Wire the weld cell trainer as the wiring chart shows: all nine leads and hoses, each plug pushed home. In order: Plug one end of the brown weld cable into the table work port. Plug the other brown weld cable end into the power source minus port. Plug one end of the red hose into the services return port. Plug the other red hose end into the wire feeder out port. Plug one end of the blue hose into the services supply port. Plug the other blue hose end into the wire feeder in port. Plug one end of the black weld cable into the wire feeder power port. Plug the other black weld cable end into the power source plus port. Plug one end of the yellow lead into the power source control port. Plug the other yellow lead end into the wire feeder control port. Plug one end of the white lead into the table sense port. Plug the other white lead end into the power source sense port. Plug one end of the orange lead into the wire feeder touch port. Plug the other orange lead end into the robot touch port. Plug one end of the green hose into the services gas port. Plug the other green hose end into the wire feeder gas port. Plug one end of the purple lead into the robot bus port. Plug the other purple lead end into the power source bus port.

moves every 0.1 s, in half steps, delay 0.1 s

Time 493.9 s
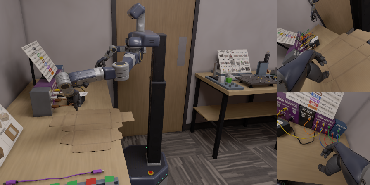C521 R412627722500598479400500501029t515525625i524569625m506569626r490540566l479540559e507581771 L415630520506599508512507401024t515473624i523434625m507434625r490459566l479461559e477574522

B476530510
B483521507
B491512504
B498506502
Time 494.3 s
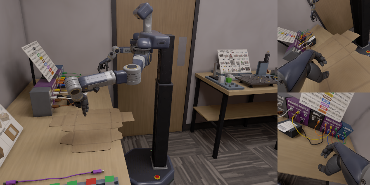C521 R420627707500598479400500498029t515525625i524569625m506569626r490540566l479540559e514581758 L429630506506599509515508401024t515473624i523434625m507434625r490459566l479461559e493574509

B501509503
L498500501 B503520506
B503533509
B503543512
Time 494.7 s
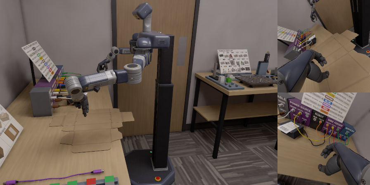C521 R418628702501598478400500497029t515525625i524569625m506569626r490540566l479540559e514581752 L430629501506600507516506402024t515473624i523434625m507434625r490459566l479461559e495574503

B503551514
B504556516
B505558517
B505558517
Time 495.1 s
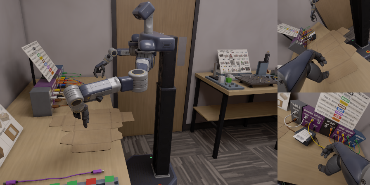C521 R417627672501598479400500492029t515525625i524569625m506569626r490540566l479540559e510581730 L438630471505599509521507402024t515473624i523434625m507434625r490459566l479461559e501574480

B504556516
B504552514
B504545512
B503537510
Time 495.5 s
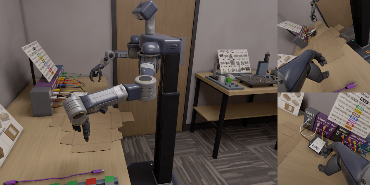C521 R416627643503598479401500488029t515525625i524569625m506569626r490540566l479540559e506581705 L446630443505599509525508404024t515473624i523434625m507434625r490459566l479461559e510574455

B502526508
B501514505
hold
hold
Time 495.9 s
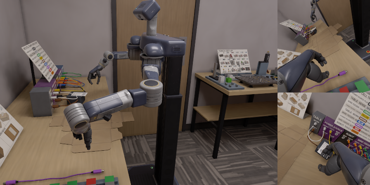C521 R416627631503598480401500486029t515525625i524569625m506569626r490540566l479540559e504581692 L450630432505599509527508404024t515473624i523434625m507434625r490459566l479461559e514574442

hold
hold
R502498494
hold
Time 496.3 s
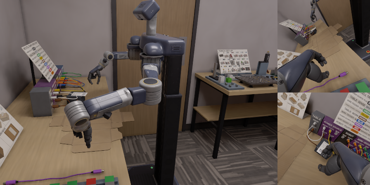C521 R415627632503598479401500486029t515525625i524569625m506569626r490540566l479540559e504581692 L450629433505600509527507404024t515473624i523434625m507434625r490459566l479461559e514574442

hold
hold
hold
L501516503
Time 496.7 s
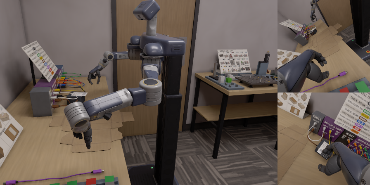C521 R415627632503598479401500486029t515525625i524569625m506569626r490540566l479540559e504581692 L450630433505599509527507404024t515473624i523434625m507434625r490459566l479461559e514574442

L502538501
L501558498
L501570498
L500574500e482530508
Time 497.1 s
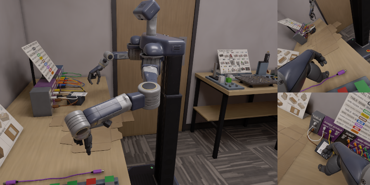C521 R415627632503598479401500486029t515525625i524569625m506569626r490540566l479540559e504581692 L450640433505599509527507404024t515473624i523434625m507434625r490459566l479461559e513578443

L499570502e480526508
L501556503
L502538501
L503520499
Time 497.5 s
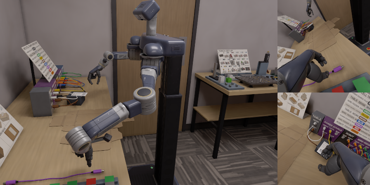C521 R415627632503598479401500486029t515525625i524569625m506569626r490540566l479540559e504582692 L450654433505599509527508404024t515473624i523434625m507434625r490459566l479461559e509585445

L502510501
hold
hold
hold
hold
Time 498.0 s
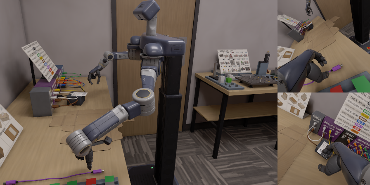C521 R415627632503598479401500486029t515525625i524569625m506569626r490540566l479540559e504582692 L450656432505599509527507404024t515473624i523434625m507434625r490459566l479461559e508587445

hold
L501498503
hold
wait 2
L514508503
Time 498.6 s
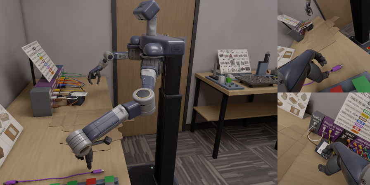C521 R415627632503598479401500486029t515525625i524569625m506569626r490540566l479540559e504582692 L450656433505599509527507404024t515473624i523434625m507434625r490459566l479461559e508587445

L523516506500498500500
L530524507500496500500
L530528507500496500500
L519532505
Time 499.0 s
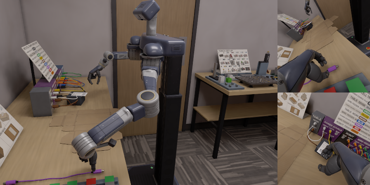C521 R415627632503598479401500486029t515525625i524569625m506569626r490540566l479540559e504582692 L455660434505599509529507405024t515473624i523434625m507434625r490459566l479461559e513589446

L508532501
L502528501
L501520503
hold
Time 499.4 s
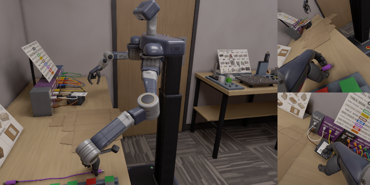C521 R415627632503598479401500486029t515525625i524569625m506569626r490540566l479540559e504582692 L456667434505599509530507405024t516472624i523434625m507434625r490459566l479461559e513592447

L503508503t499497500i500504500m500505500
Lt500496500i500505500
Lt500496500i500505500m500506500
L501506503t500495500i500505500m500506500
